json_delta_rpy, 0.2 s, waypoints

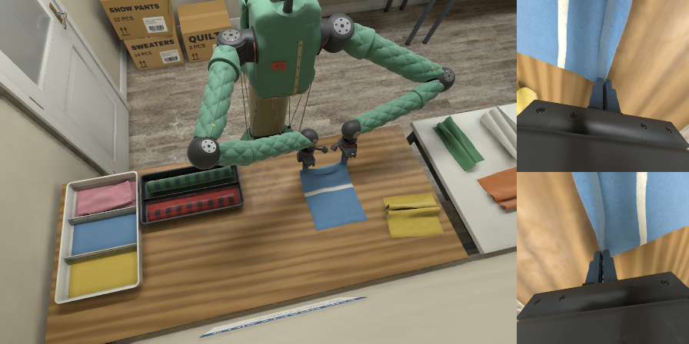R 553 23 51, 30 0 -95, 95 1 30, 4. L 549 231 52, 30 1 -95, -95 -1 -30, 4. Base. Camera 1083 -339 1272, -42 9 -90, 21 98 1

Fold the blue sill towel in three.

{"right": {"position": {"x": -6.9, "y": 0.4, "z": -6.2}, "rotation": {"roll": 0.1, "pitch": -0.1, "yaw": 0.0}}, "left": {"position": {"x": -6.9, "y": 0.6, "z": -5.4}, "rotation": {"roll": 0.0, "pitch": 0.1, "yaw": 0.0}, "grip": 0.04}}
